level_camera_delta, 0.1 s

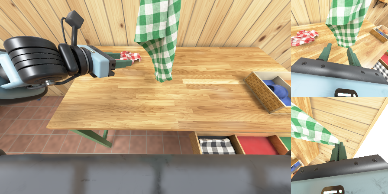R 57 -135 408, 23 37 90, -37 -82 43, 2. L -81 205 306, 60 42 68, 75 0 -66, 50. Base. Head 0 55. Camera 1245, 0 82 57, 100 0 0

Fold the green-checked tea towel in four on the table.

R500491500504500504498 L503490503500498500500
